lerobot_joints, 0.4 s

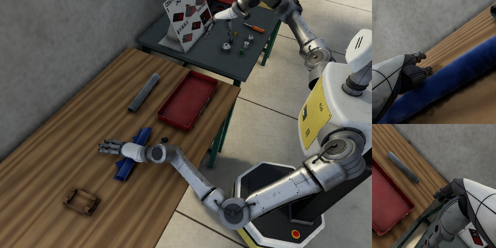R joints 46 87 -13 109 -98 87 -147, 538 -379 1069, 0 0 -100, 100 0 0, 104, tips 9 -10 133, 25 112 135, 7 113 135, -11 113 131. L joints 47 34 -45 79 13 -46 52, 850 198 796, 39 -4 -92, -91 10 -39, 45, tips 29 -98 108, 29 -155 105, 5 -165 110, -19 -157 106. Torso joints 608. Base. Camera 534 756 1803, 7 -62 -78, -98 -17 5
{"right_j1.pos": 45.7, "right_j2.pos": 86.7, "right_j3.pos": -12.6, "right_j4.pos": 109.1, "right_j5.pos": -98.0, "right_j6.pos": 87.1, "right_j7.pos": -147.2, "right_grip.pos": 100, "right_thumb_x.pos": 8.8, "right_thumb_y.pos": -9.9, "right_thumb_z.pos": 133.1, "right_index_x.pos": 24.9, "right_index_y.pos": 112.2, "right_index_z.pos": 134.9, "right_middle_x.pos": 6.5, "right_middle_y.pos": 112.7, "right_middle_z.pos": 135.3, "right_ring_x.pos": -11.4, "right_ring_y.pos": 113.1, "right_ring_z.pos": 131.4, "left_j1.pos": 46.8, "left_j2.pos": 34.2, "left_j3.pos": -45.4, "left_j4.pos": 78.8, "left_j5.pos": 12.9, "left_j6.pos": -46.0, "left_j7.pos": 51.8, "left_grip.pos": 44, "left_thumb_x.pos": 28.8, "left_thumb_y.pos": -98.4, "left_thumb_z.pos": 107.5, "left_index_x.pos": 29.0, "left_index_y.pos": -154.8, "left_index_z.pos": 104.6, "left_middle_x.pos": 4.8, "left_middle_y.pos": -165.4, "left_middle_z.pos": 110.3, "left_ring_x.pos": -19.3, "left_ring_y.pos": -156.6, "left_ring_z.pos": 105.6, "t1.pos": 608.3, "forward.pos": 0.0, "left.pos": 0.0, "turn_left.pos": 0.0}

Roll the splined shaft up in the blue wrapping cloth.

{"right_j1.pos": 45.5, "right_j2.pos": 86.9, "right_j3.pos": -12.4, "right_j4.pos": 109.1, "right_j5.pos": -97.9, "right_j6.pos": 87.0, "right_j7.pos": -147.3, "right_grip.pos": 100, "right_thumb_x.pos": 8.8, "right_thumb_y.pos": -9.9, "right_thumb_z.pos": 133.1, "right_index_x.pos": 24.9, "right_index_y.pos": 112.2, "right_index_z.pos": 134.9, "right_middle_x.pos": 6.5, "right_middle_y.pos": 112.7, "right_middle_z.pos": 135.4, "right_ring_x.pos": -11.4, "right_ring_y.pos": 113.0, "right_ring_z.pos": 131.4, "left_j1.pos": 46.9, "left_j2.pos": 34.8, "left_j3.pos": -44.6, "left_j4.pos": 80.4, "left_j5.pos": 12.7, "left_j6.pos": -46.8, "left_j7.pos": 51.9, "left_grip.pos": 41, "left_thumb_x.pos": 30.1, "left_thumb_y.pos": -102.4, "left_thumb_z.pos": 103.7, "left_index_x.pos": 28.9, "left_index_y.pos": -154.7, "left_index_z.pos": 104.7, "left_middle_x.pos": 5.0, "left_middle_y.pos": -165.3, "left_middle_z.pos": 110.5, "left_ring_x.pos": -19.3, "left_ring_y.pos": -156.8, "left_ring_z.pos": 105.8, "t1.pos": 608.3, "forward.pos": -0.1, "left.pos": 0.0, "turn_left.pos": 0.0}
